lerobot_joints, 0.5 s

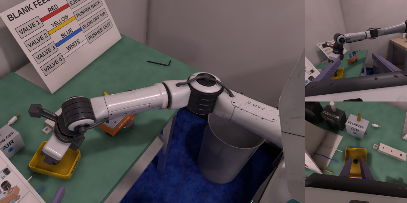R joints 87 1 -84 60 -112 74 43, 637 57 894, 41 14 -90, 31 -95 0, 30. L joints -4 48 11 133 112 -50 135, 395 123 1045, 39 -92 -7, -92 -39 -3, 128. Torso joints 300. Camera 200 251 1602, 36 -57 -74, -80 -60 7
{"right_j1.pos": 87.2, "right_j2.pos": 0.9, "right_j3.pos": -84.5, "right_j4.pos": 60.4, "right_j5.pos": -112.3, "right_j6.pos": 73.8, "right_j7.pos": 43.1, "right_grip.pos": 23, "left_j1.pos": -3.6, "left_j2.pos": 47.5, "left_j3.pos": 10.7, "left_j4.pos": 133.3, "left_j5.pos": 112.0, "left_j6.pos": -50.5, "left_j7.pos": 134.9, "left_grip.pos": 100, "t1.pos": 300.2}

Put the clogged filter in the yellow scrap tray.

{"right_j1.pos": 88.2, "right_j2.pos": 0.9, "right_j3.pos": -83.9, "right_j4.pos": 60.4, "right_j5.pos": -111.6, "right_j6.pos": 74.8, "right_j7.pos": 42.7, "right_grip.pos": 23, "left_j1.pos": -3.6, "left_j2.pos": 47.5, "left_j3.pos": 10.7, "left_j4.pos": 133.3, "left_j5.pos": 112.0, "left_j6.pos": -50.5, "left_j7.pos": 134.9, "left_grip.pos": 100, "t1.pos": 300.3}
